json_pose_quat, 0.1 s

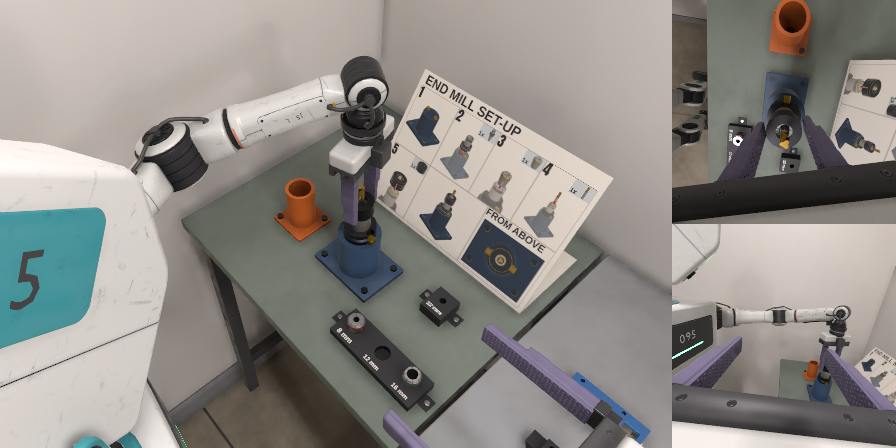R 383 -98 417, -10 99 -7, 100 10 -1, 128. L 581 302 183, 0 0 -100, 92 39 0, 58. Camera 169 -229 918, 36 54 -76, 82 -57 -1
{"right": {"position": [0.383, -0.098, 0.417], "rotation": [0.509, -0.495, -0.539, -0.454], "gripper": 0.128}, "left": {"position": [0.581, 0.302, 0.183], "rotation": [0.001, 0.553, 0.833, 0.000], "gripper": 0.058}}

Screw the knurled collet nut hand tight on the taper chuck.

{"left": {"position": [0.580, 0.301, 0.183], "rotation": [0.001, 0.490, 0.872, 0.000], "gripper": 0.018}}
